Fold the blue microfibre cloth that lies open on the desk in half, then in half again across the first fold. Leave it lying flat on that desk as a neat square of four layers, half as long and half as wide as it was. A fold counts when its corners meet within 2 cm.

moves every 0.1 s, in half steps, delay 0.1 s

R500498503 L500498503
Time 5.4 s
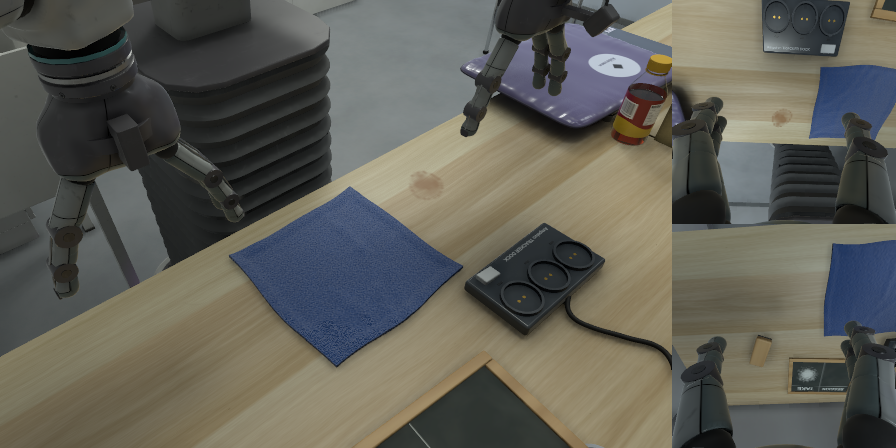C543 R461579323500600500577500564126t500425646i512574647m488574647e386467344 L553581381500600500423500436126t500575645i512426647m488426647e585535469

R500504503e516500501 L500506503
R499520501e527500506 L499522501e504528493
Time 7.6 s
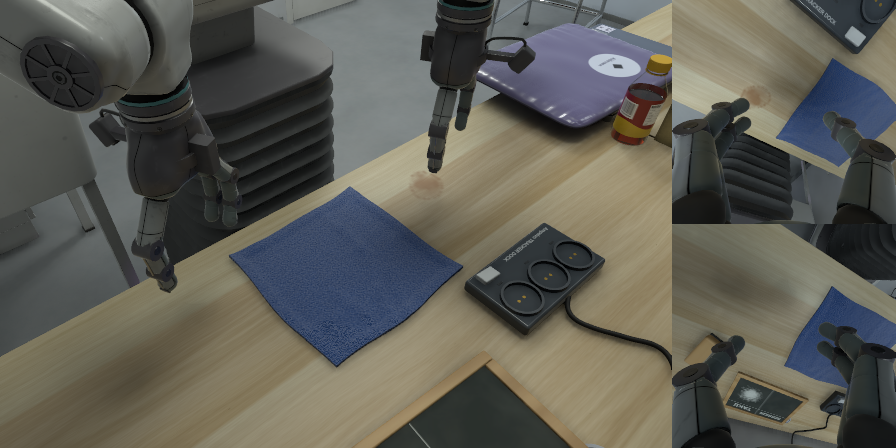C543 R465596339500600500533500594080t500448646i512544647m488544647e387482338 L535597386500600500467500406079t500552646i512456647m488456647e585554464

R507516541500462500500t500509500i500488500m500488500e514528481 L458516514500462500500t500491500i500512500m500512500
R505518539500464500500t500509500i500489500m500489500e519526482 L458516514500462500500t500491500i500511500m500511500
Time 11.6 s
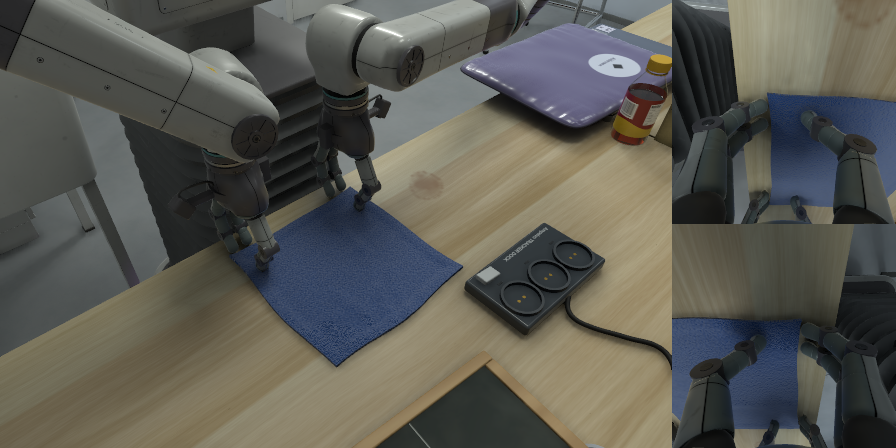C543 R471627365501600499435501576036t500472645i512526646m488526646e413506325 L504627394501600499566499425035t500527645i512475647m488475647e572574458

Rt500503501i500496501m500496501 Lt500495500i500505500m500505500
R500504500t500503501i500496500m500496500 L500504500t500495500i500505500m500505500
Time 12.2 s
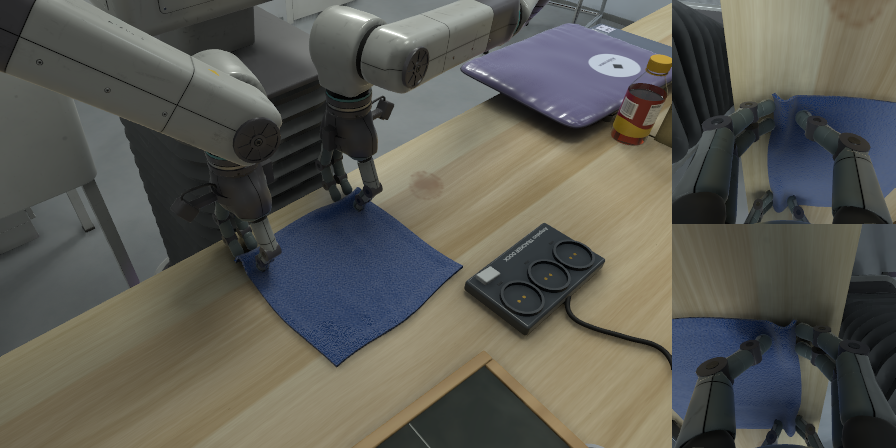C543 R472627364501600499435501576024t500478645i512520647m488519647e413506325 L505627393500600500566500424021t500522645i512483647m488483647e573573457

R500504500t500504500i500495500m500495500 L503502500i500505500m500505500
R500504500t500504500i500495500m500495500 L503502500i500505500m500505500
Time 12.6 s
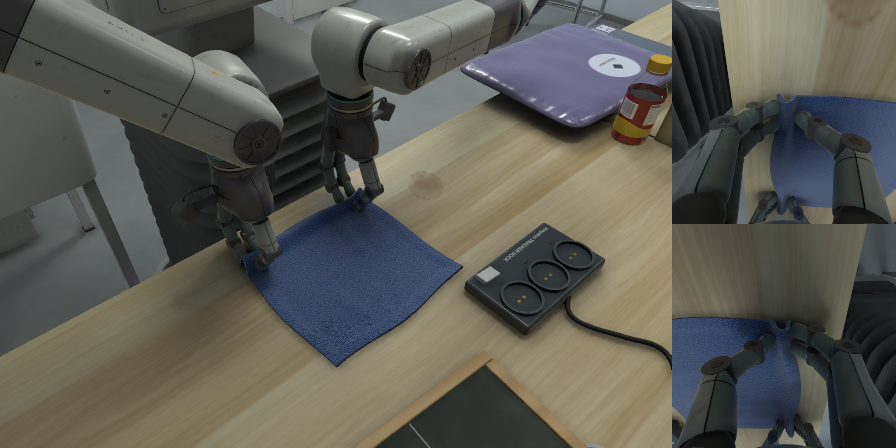C543 R472627363501600499435501576015t500482645i512514647m488514647e413506325 L505627393500600500565500424015t500521644i512489647m488489647e573573457

R499504501t500504501i500495500m500495500 L503502497i500506500m500506500
Rt500498501i500495500m500495500 Li500506500m500506500
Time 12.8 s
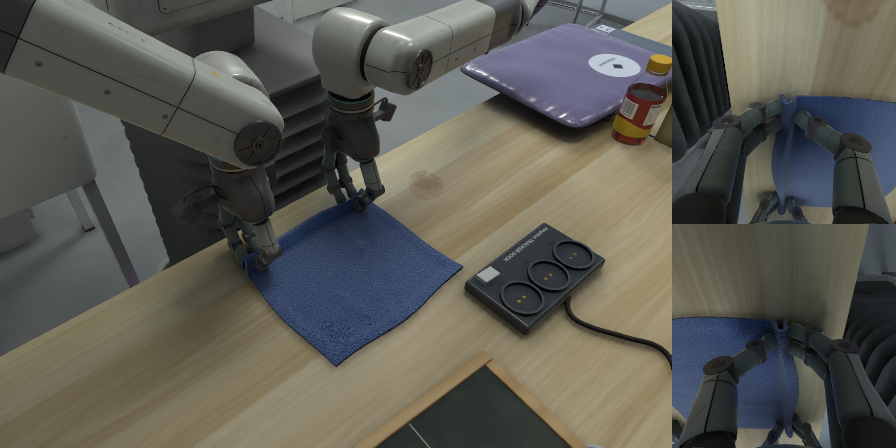C543 R472627363501600499434501576010t500484645i512511647m488511647e413506325 L505627392500600500565500424012t500521644i512492647m488492647e573573457

Ri500495500m500495500 L503502500i500506500m500506500
Ri500495500m500494500 Li500506500m500506500
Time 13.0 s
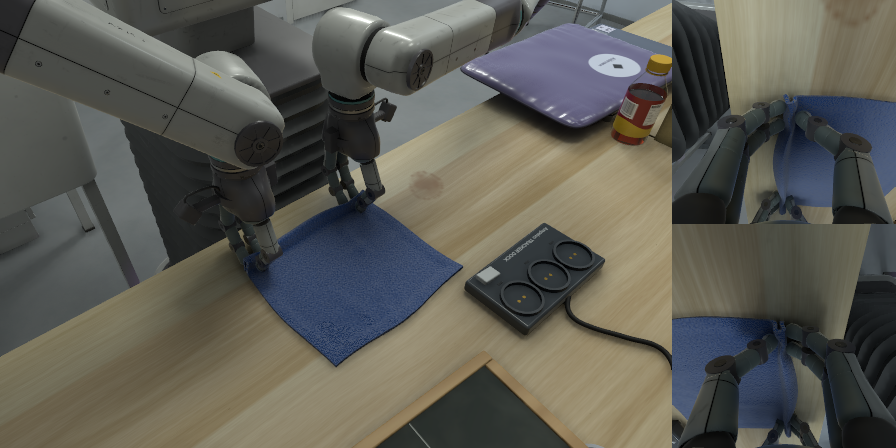C543 R473627363501600499434501576007t500485645i512509647m488508647e413506325 L505627392500600500565500424009t500521644i512495647m488495647e573573457

R499502501i500494500m500494500 L503500500t500494499i500506497m500506497
R499492501i500494500m500494500 L503490500t500485496i500511494m500511494
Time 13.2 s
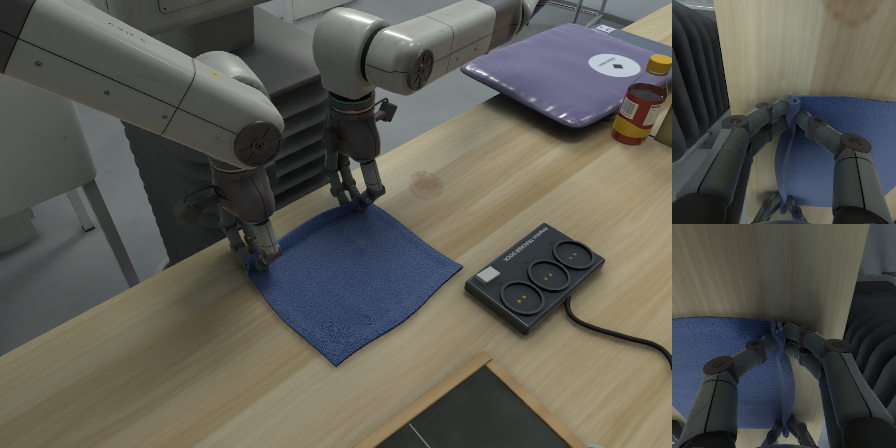C543 R472627363501600499434501576005t500484645i512506647m488506647e413506325 L505627392500600500565500424006t500521644i512498647m488498647e573573457

R500480500t500500501i500499499m500498499 L504474498t500479492i500515491m500515491
R505462494t500510497i500493496m500493496 L507458493
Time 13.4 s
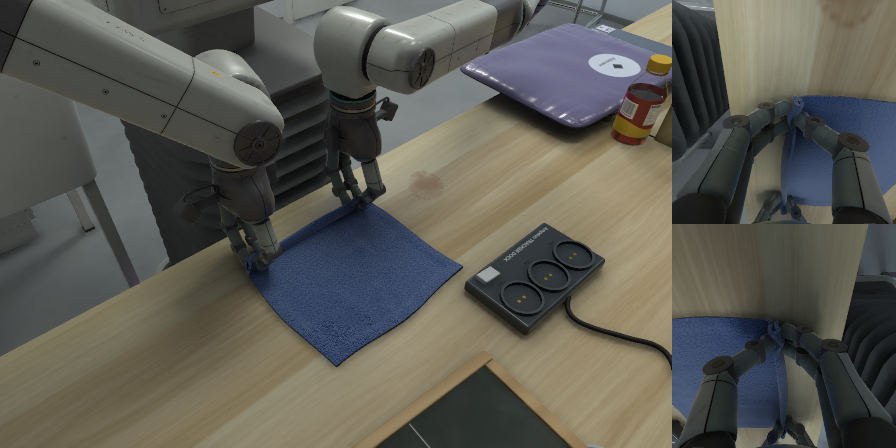C543 R473626362500600500434501576004t500482646i512503647m488503647e413506325 L506626392500600500565500424000t500518644i512500646m488500645e573573457

R512450487t500519492i500488493m500487493e475484504 L510448485
R520450475t500523489i500484492m500484491e476492503 L521446473
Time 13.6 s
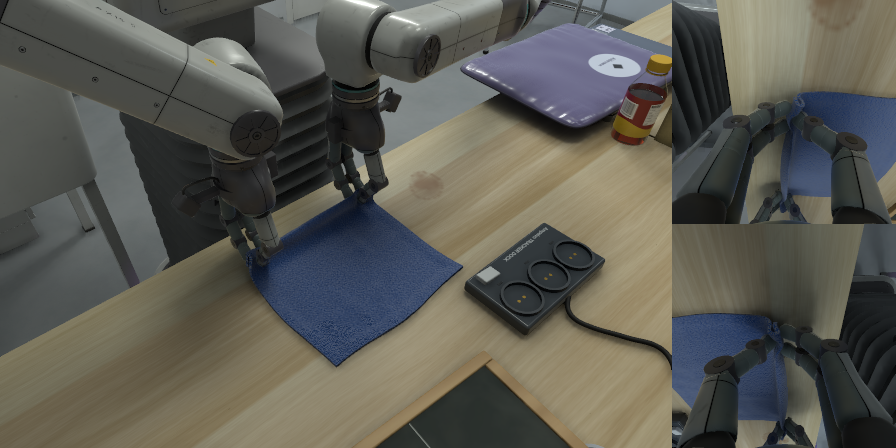C543 R474621361500600500434500576001t500484645i512502646m488502646e411504325 L507621390500600500565500424000t500517644i512500645m488500645e573571456

R528456466t500521490 L530452463
R533466460 L536464457
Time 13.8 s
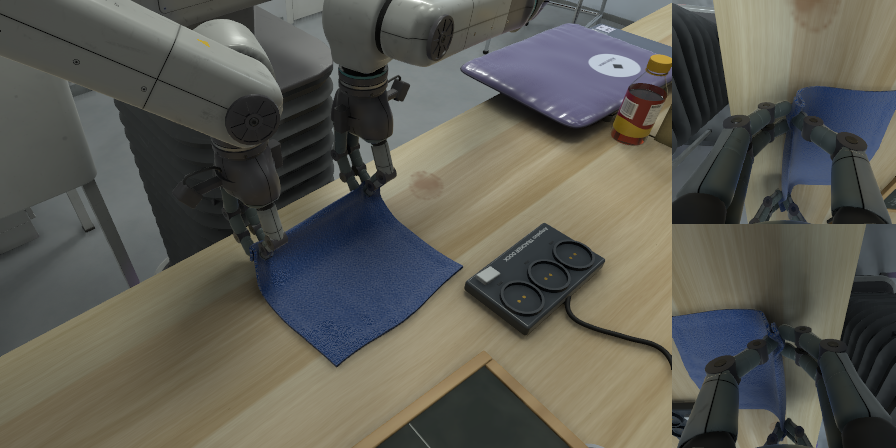C543 R476616358500600500434500576000t500485645i512501646m488502646e408502326 L510615387500600500565500424000t500517644i512500645m488500645e574569454

R534474458 L537474455
R521486473 L524486473
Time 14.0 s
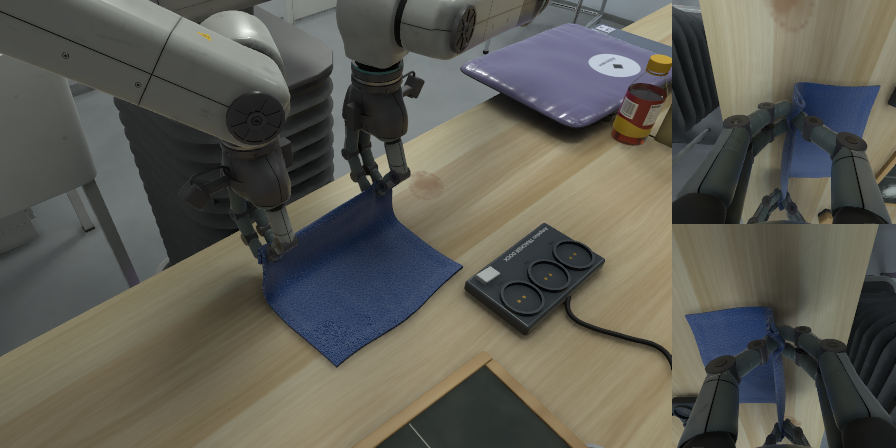C543 R480613353500600500434500576000t500486645i512501646m488502646e407501326 L514612381500600500565500424000t500517644i512500645m488500645e574566452

hold
L500496503
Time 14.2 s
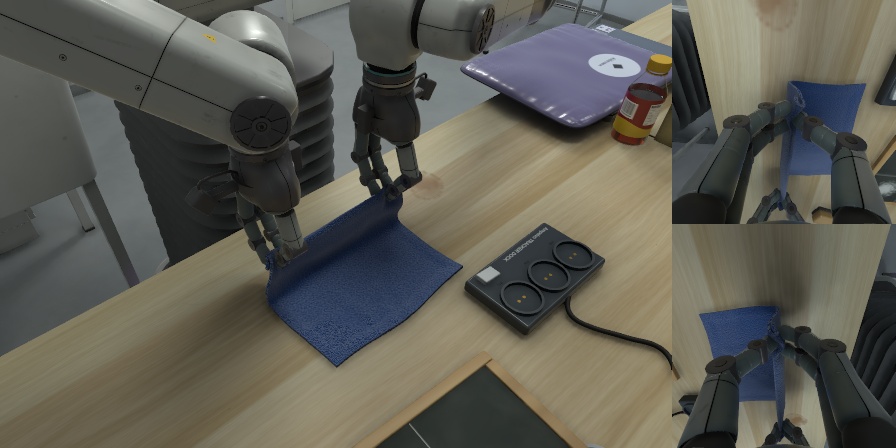C543 R482612351500600500434500575000t500486645i512501646m488502646e407501326 L516611379500600501565501424000t500517644i512500645m488500645e574565451

hold
hold
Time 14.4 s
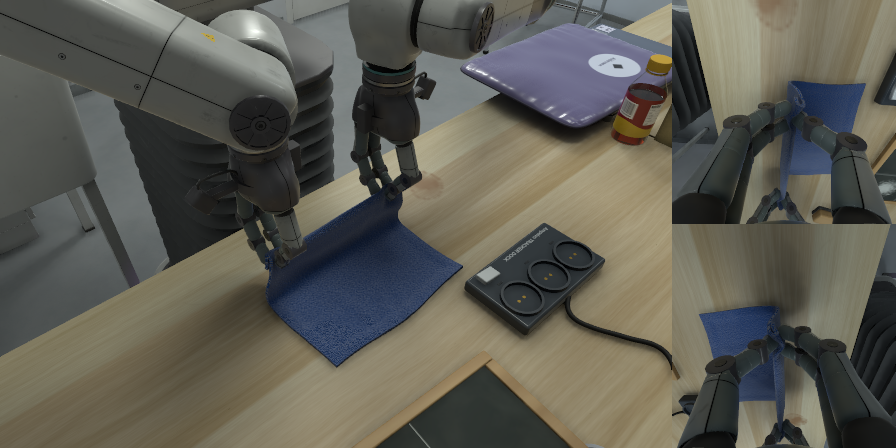C543 R481612351500600500434500575000t500486645i512501646m488502646e407501326 L516611379500600500565500424000t500517644i512500645m488500645e574565451

R516500482 L516504482
R530504463 L530508463
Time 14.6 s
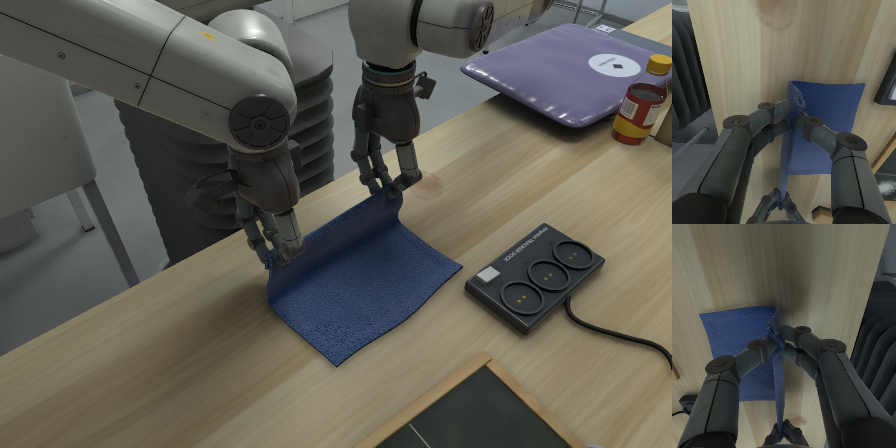C543 R482612350500600500434500575000t500486645i512501646m488502646e407501326 L516611379500600500565500424000t500517644i512500645m488500645e574565451

R536516457 L536518457
R532526461 L533528460
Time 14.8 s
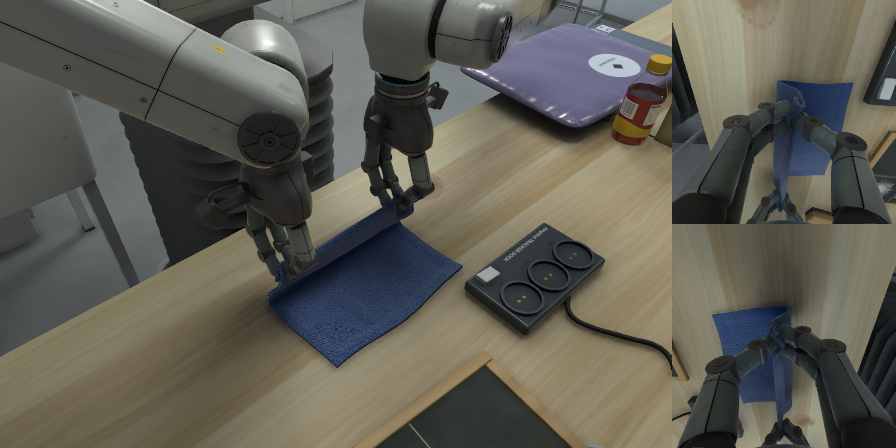C543 R486613345500600500434500576000t500486645i512501646m488502646e409502326 L520612373500600500565500424000t500517644i512500645m488500645e574564450

R525534469e528534493 L526538467
R517538481 L520542478
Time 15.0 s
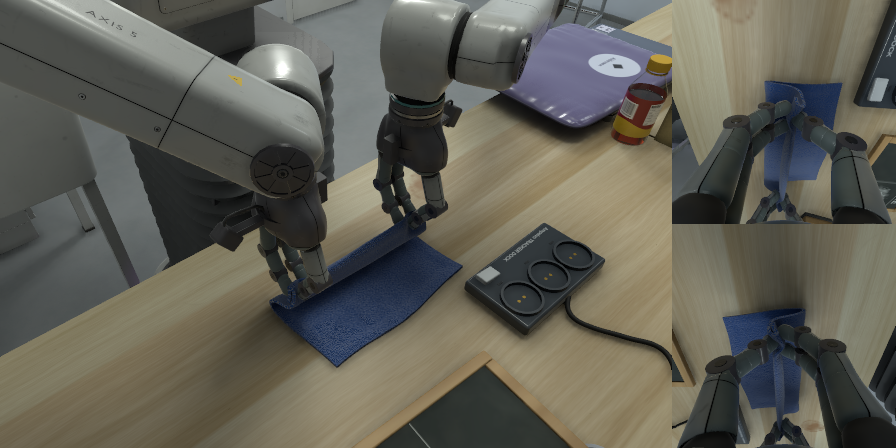C543 R489617341500600500434500576000t500486645i512501646m488502646e412504325 L523616369500600501565500424000t500517644i512500645m488500645e573564449

R509536490 L511538488
R504528496 L505530497
